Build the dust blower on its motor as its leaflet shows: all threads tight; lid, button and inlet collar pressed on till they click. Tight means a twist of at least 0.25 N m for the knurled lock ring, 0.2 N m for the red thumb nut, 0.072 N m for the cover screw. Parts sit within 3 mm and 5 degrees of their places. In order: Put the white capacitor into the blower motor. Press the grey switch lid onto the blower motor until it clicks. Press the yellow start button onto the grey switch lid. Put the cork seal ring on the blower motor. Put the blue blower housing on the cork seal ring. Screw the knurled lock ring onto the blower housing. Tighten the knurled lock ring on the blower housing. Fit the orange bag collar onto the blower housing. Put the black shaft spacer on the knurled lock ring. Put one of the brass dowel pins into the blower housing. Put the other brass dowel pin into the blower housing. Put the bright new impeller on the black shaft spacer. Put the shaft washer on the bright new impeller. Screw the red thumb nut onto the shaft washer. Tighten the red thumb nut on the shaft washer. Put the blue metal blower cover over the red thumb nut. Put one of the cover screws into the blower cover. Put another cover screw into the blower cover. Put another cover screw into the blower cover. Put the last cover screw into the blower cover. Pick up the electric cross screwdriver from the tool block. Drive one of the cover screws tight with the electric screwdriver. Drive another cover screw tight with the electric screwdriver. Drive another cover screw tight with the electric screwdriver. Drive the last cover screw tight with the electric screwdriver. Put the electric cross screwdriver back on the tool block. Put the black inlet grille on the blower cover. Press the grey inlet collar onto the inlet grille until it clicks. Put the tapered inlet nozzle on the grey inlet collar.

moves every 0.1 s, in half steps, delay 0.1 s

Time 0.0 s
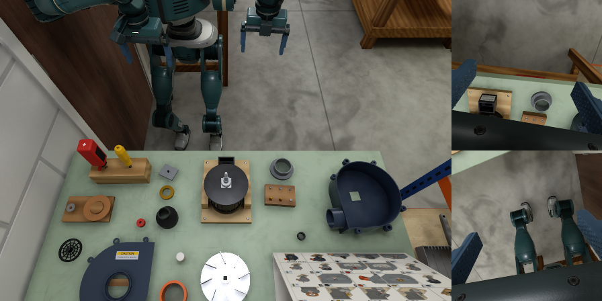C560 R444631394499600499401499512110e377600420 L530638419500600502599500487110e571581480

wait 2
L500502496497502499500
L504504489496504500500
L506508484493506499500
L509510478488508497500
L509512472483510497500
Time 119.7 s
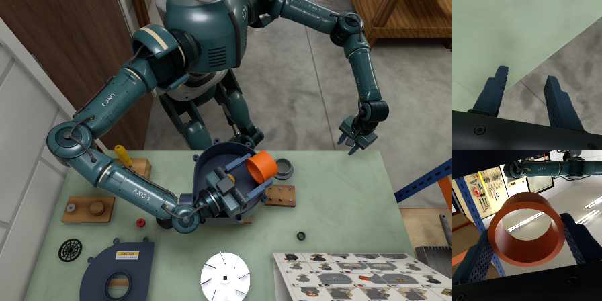C560 R519646315583500556444500583074e412622322 L608706364498600499445500584043e601636436

B509505443
B507505453
B505504466
R501500502 B503502483
B502500492
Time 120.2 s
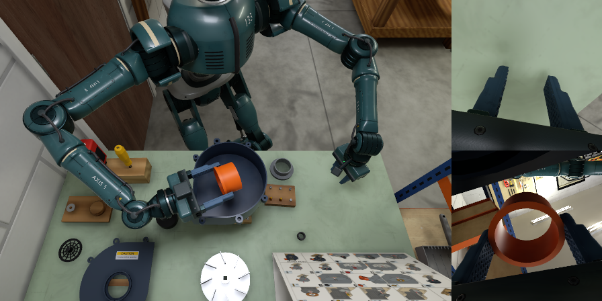C560 R499646309592500539461500592074e395622337 L596707338498600500463500593043e603636411

B505501484
B509503467
B514504452
B517505441
B518505435
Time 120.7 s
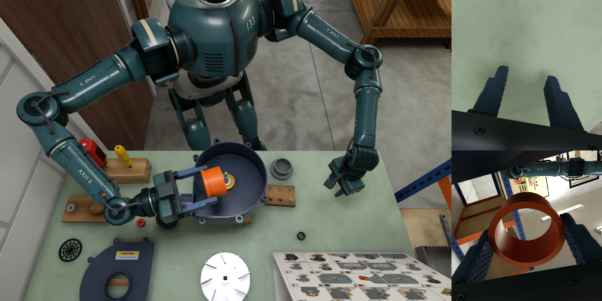C560 R489646306596500529471500596074e389622343 L589706325498600500473500596043e603636397

B519505434
B518505437
B515505446
B511503458
B507502473
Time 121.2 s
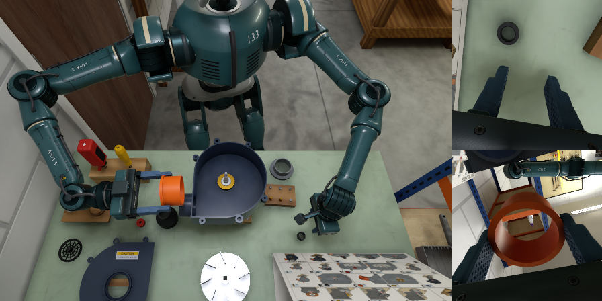C560 R465647301600500506494500600074e377622362 L566707297498600500497500600043e597636363

B503501489
hold
hold
hold
hold
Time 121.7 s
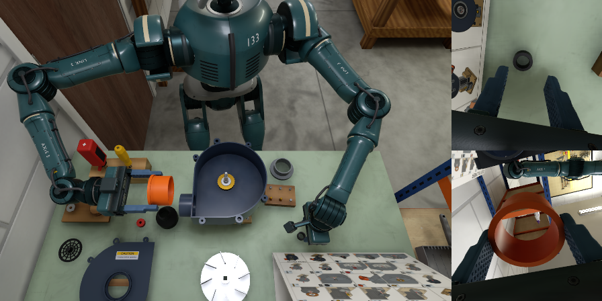C560 R460646302600500501499500600074e375622366 L561706292498600500501500600043e595636356

hold
R500508500
R498518501
R497534499
R497550499
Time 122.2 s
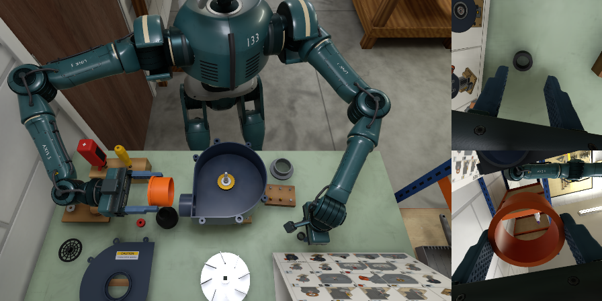C560 R459649302600500501499500600074e375622366 L561706292498600500501500600043e595636356

R495566498
R493576499500502500500
R495572498
R497560499
R502540499
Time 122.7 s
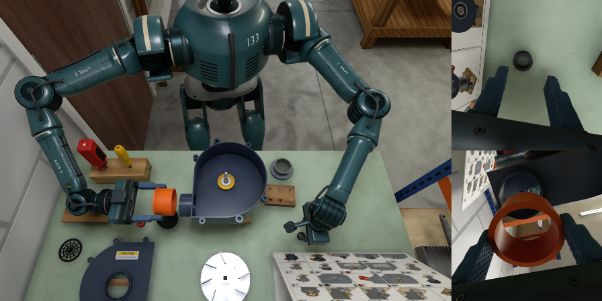C560 R458668301600500500500500600074e377627361 L561706292498600500501500600043e595636356

R502524499
R502512499
hold
hold
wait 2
R504498500
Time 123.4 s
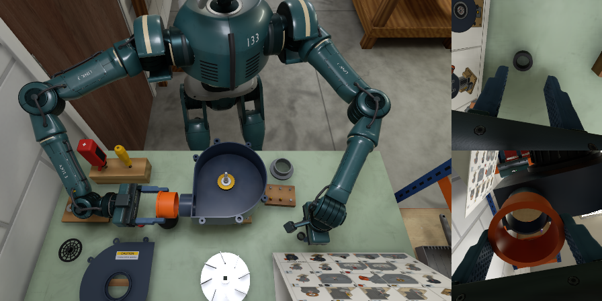C560 R458672301600500500500500600074e379629359 L561706292498600500501500600043e595636356

R507498501
R509498500501500502500
R509498500
R511500499
R511500499
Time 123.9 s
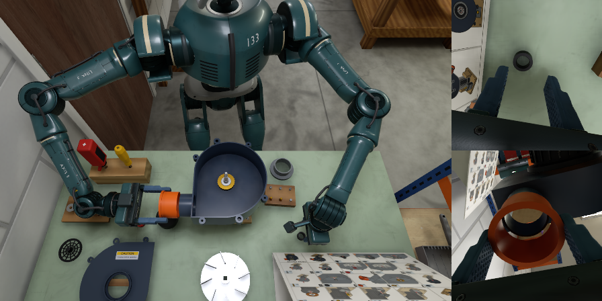C560 R460672301600501500500500600074e379629359 L561706292498600500501500600043e595636356

R511500499
R512500501
R512500501
R512500501
R510500502
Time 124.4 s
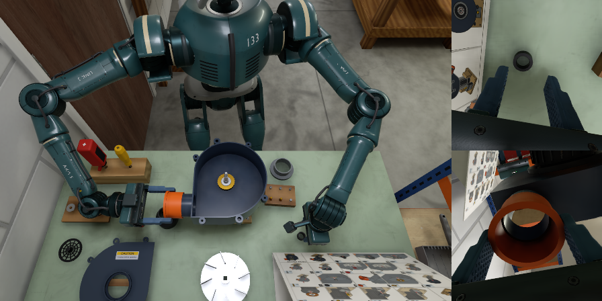C560 R464672301600501500500500600074e380630358 L561707292498600500501500600043e595636356

R509500500
R511502499
R511502499
R511500499
R511500499
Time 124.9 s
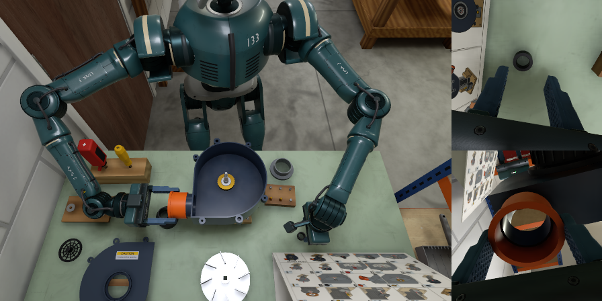C560 R466672301600501500500500600074e381630357 L561706292498600500501500600043e595636356

R512500501
R512500501
R511500499e506494490
R509502500
R506500499
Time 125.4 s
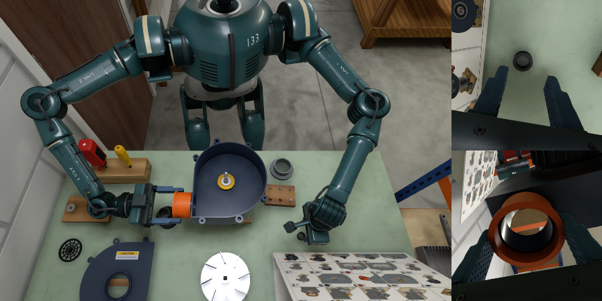C560 R469672301600501500500500600074e382630355 L561707292498600500501500600043e595636356

R503500501498500501500
hold
hold
R500502500500500500514 L499506498
L499512498
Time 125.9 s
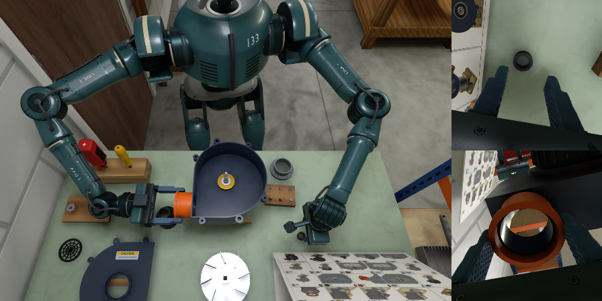C560 R470672301600501500500500600075e382629355 L561707292498600500501500600043e595636356

L496522497
L496528495
L495532494
L496530495
R495498498 L496524497
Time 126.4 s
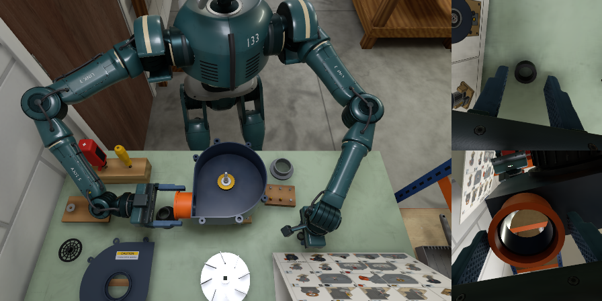C560 R470673301600501500500500600088e382629355 L560714291498600500501500600043e592639355

R488498499 L497514499
R476500500 L497506499
R462500500501500502500
R455502499500500509500 L500500500
R454504495500500518500
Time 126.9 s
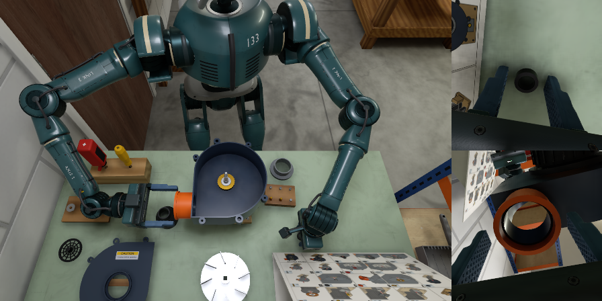C560 R464672301600502500500500600088e381629357 L559716291498600500501500600043e591641355

R457506489501498526500
R458506482500498533460
R460506477501500539460
R460508472501500544460e496480506
R460510470499500545468e500486500
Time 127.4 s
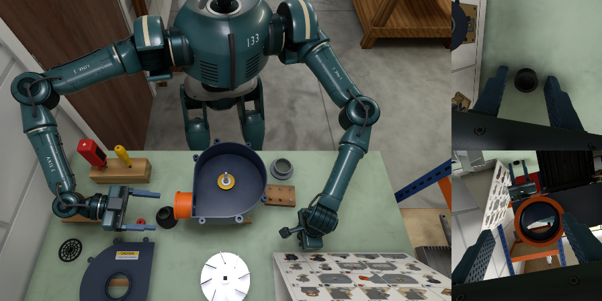C560 R451674296595532501500499600073e378624361 L559716291498600500501500600043e591641355

R458510471499500545500
R459508475501500544500
R458506476500500547500e508482489
R457506474500500547500
R456506472499500545500
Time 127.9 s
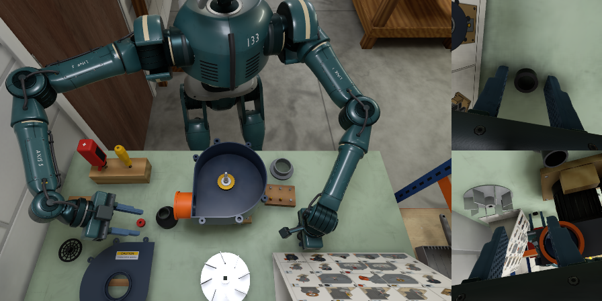C560 R439676289572569501500499600046e379619360 L559716291498600500501500600043e591641355

R457506474499500545500
R459508475501500544500e520484477
R457506474501500544500
R454506473500500547500
R454504473500500547500e527484474
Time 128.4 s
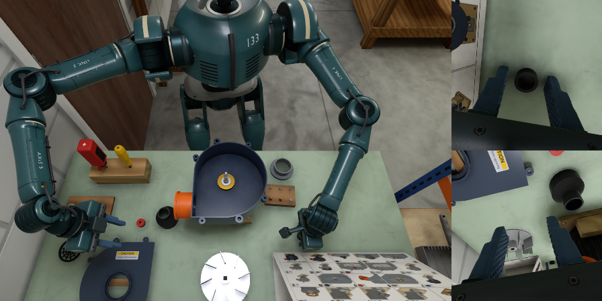C560 R426677282537593501500499600046e384613353 L559716291498600500501500600043e591641355

R454506473500500542500
R458508476500500538500
R467508482499500531500
R479510488499500521500e512504488
R486514493501500511500e505516491
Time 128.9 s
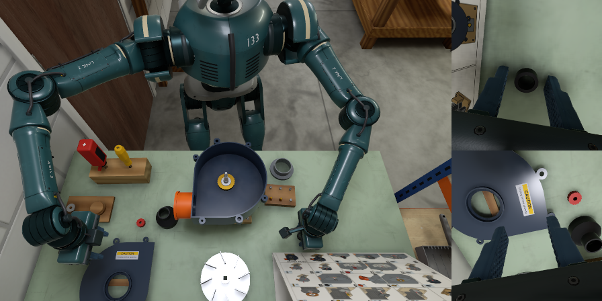C560 R416678275503600501501499600046e392610346 L559716291498600500501500600043e591641355

R492512497501500506500
R499508498
hold
hold
hold
L500500500500500500471
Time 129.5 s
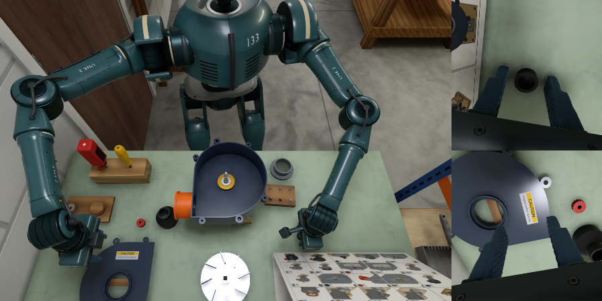C560 R414680275499600501501499600046e393612345 L559716291498600500501500600043e591641355

hold
hold
hold
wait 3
L500498500
L502496499
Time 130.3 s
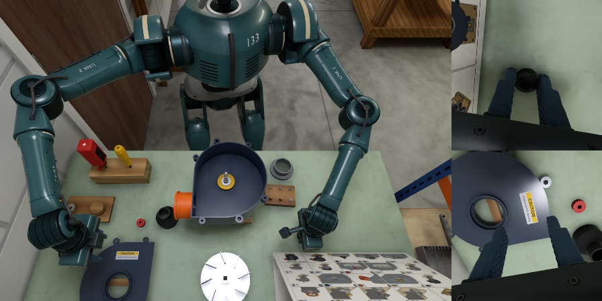C560 R414680275499600501501499600046e393612345 L559716291498600500501500600025e591641355

L502492499
L498486501
L495478504
L492462506
L486444509500502500500
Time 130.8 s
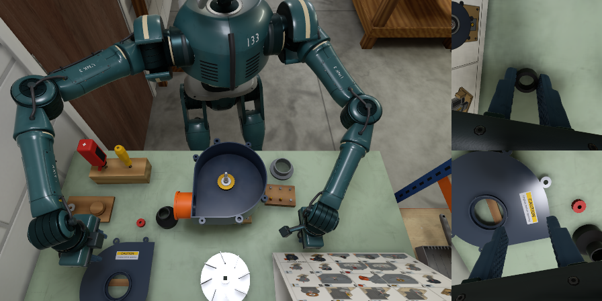C560 R414680275499600501501499600046e392612345 L559713291498600500502500600025e592639355

L478424515
L466408518500504500500
L459396521
L456396523503504501500
L456398525
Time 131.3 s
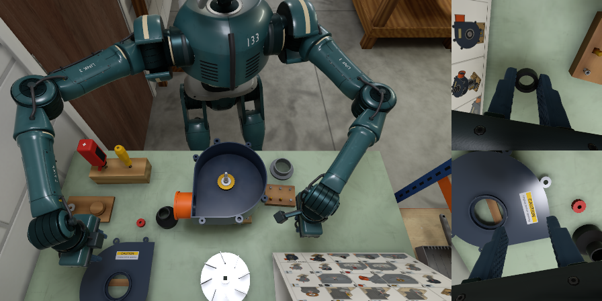C560 R414680275499600501501499600046e393612345 L551691295498600499504501600025e596628356

L455402526502504499500
L451402527500504500500
L446404530500504500500
L444416531502506499500
L438432533502506499500
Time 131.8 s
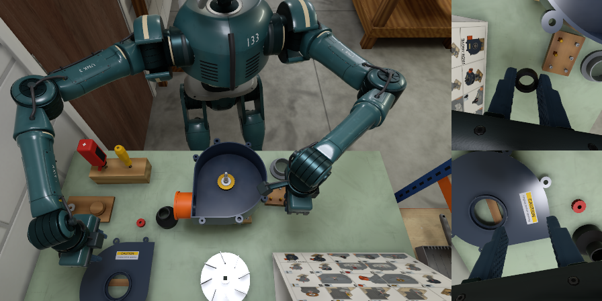C560 R414680275499600501501499600046e393612345 L538663303498600500508500600025e593615355

L427450537501506502500
L414468543501506502500e456472487
L406484544500508500500
L406498544500508500500
L413510541500508500500
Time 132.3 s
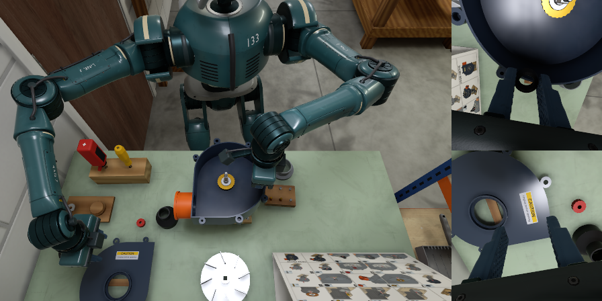C560 R414680275499600501501499600046e393612345 L517651314499600500514500599025e581607352

L426522535500506500500
L446532526501504502500
L467538515
L486538507
L496532500
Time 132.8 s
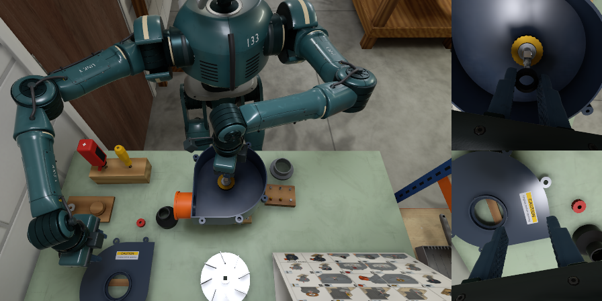C560 R414680275499600501501499600046e393612345 L499657323498600501519499598025e570609348

L497524499500502500500
L500516500
L500508500
hold
hold
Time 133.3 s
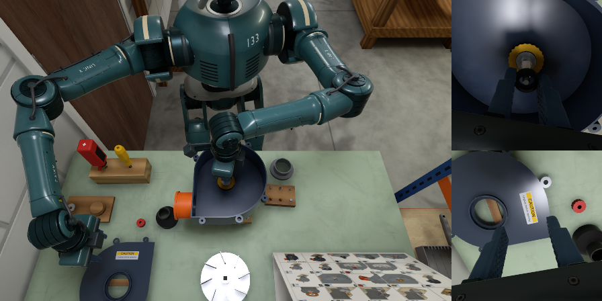C560 R414680275499600501501499600046e392612345 L499663323498600501520500598025e570612347

L500502500
L500504500
L500506500
L500510500
L500512500
L500512500
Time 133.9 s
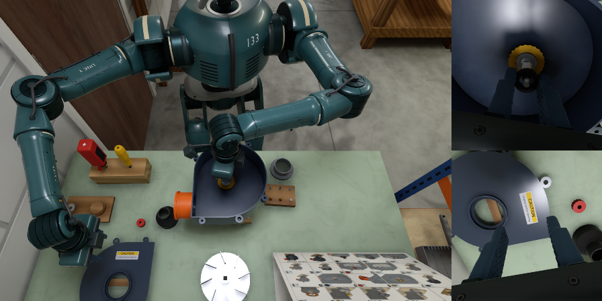C560 R414680275499600501501499600046e392612345 L498665323498600501520500598025e570613347

L498510501
L500510500
L499510498
L501510497
L499512498
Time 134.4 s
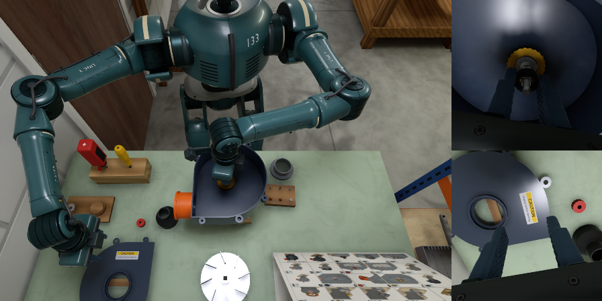C560 R414680275499600501501499600046e392612345 L498668323498600501520500598025e570615347

L499512498
L499510498
L500510500
L500512500
L500496500
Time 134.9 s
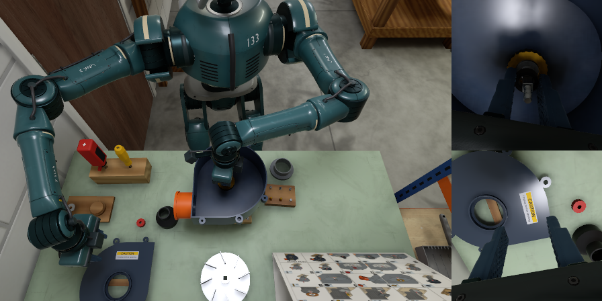C560 R414680275499600501501499600046e392612345 L498671322498600501520500598025e570616347

hold
hold
hold
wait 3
L498500501
L498502501
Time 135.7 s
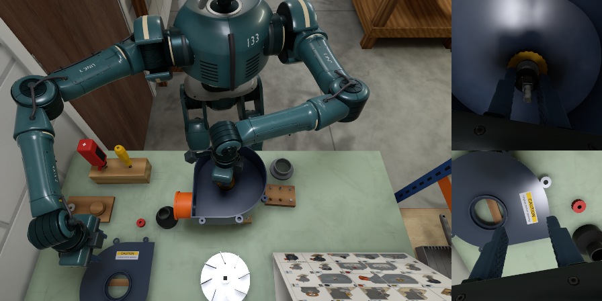C560 R414680275499600501501499600046e392612345 L498670322498600501520500598025e570616347

L499502498
hold
L501502497
hold
L504502498
L502502499
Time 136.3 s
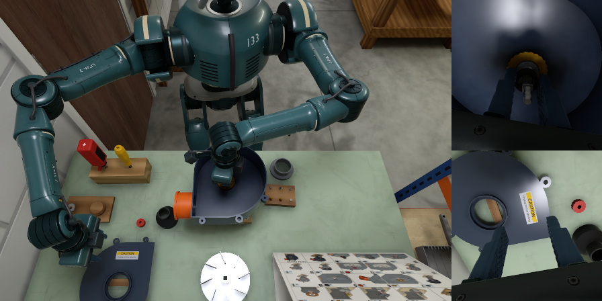C560 R414680275499600501501499600046e392612345 L498671322498600501520499598025e570616347

L503502501
L501502502
hold
L498502501
hold
L498502501
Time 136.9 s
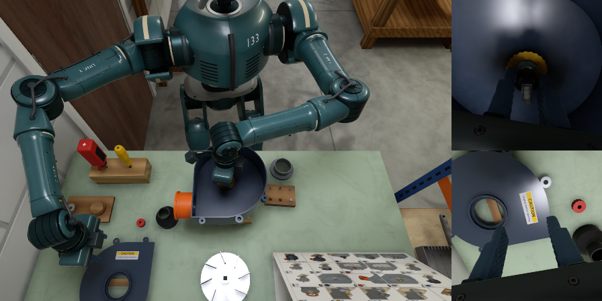C560 R414680275499600501501499600046e392612345 L498671323498600501520500598025e570616347

L497502499
hold
L502502499
L502502499
hold
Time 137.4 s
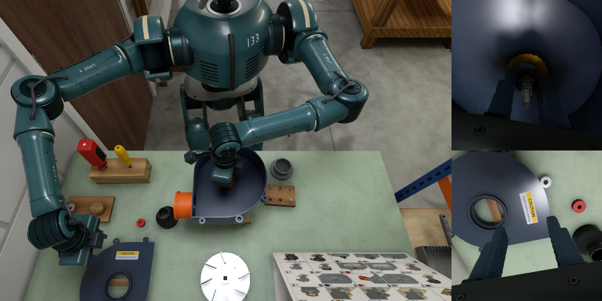C560 R414680275499600501501499600046e392612345 L498672323498600501520500598025e570617347

hold
L500502500
L500504500
L502506499
L502508499
L500510500
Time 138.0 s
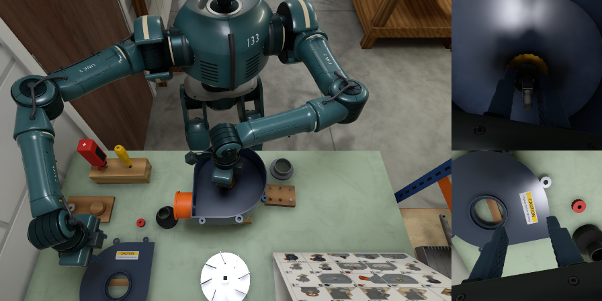C560 R414680275499600501501499600046e392612345 L498673322498600501520500598025e570617347

L502510499
L500510500
L500510500
L500508500
L500500500
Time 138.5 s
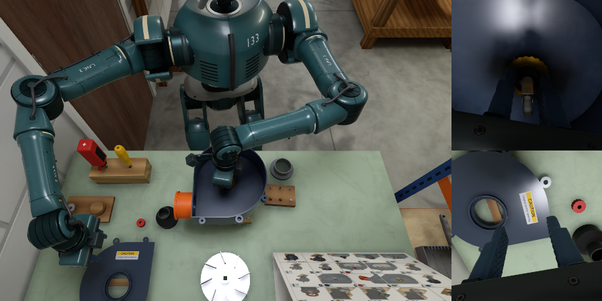C560 R414680275499600501501499600046e392612345 L498675322498600501520500598025e570618347

hold
hold
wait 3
L502500499500500500514
L502500499500500500512
hold
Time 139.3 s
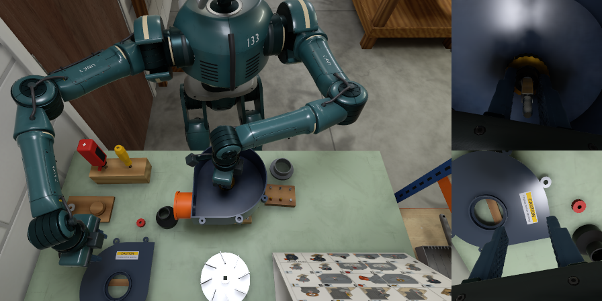C560 R414680275499600501501499600046e392612345 L498675322498600501520500598025e570618347

hold
L498498501
L497490499
L497480499
L499464503
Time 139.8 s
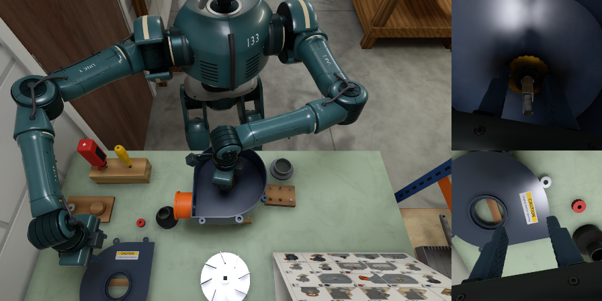C560 R414680275499600501501499600046e392612345 L498674322498600501520500598037e570618347

L501450502
L503438501
L504434500500498500500
L504436503500492500500
L504448503500484500500
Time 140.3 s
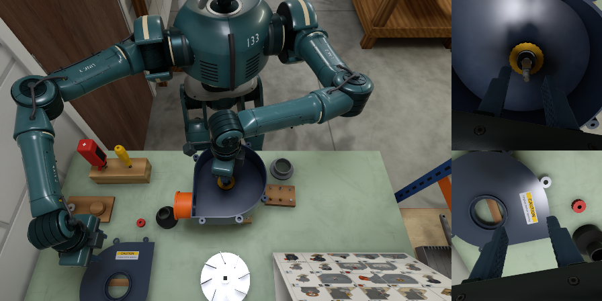C560 R414680275499600501501499600046e392612345 L499660323498600501519500598037e570611348

L511460499500472500500
L519468498500458500487
L527478496500446500500
L531488496500438500500
L533496495500432500500
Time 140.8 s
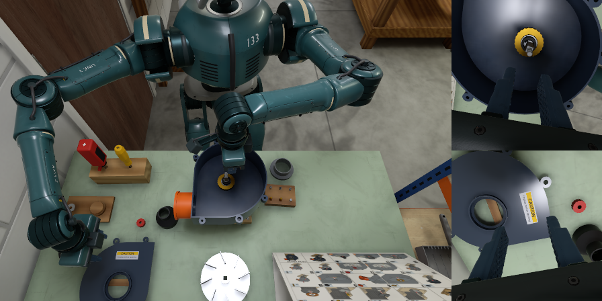C560 R414680275499600501501499600046e392612345 L502649322498600500486500599024e573605350

L534498497500432500500
L533502500502434499500
L531504501502434499500
L533504500499432498500
L535504499499430498500
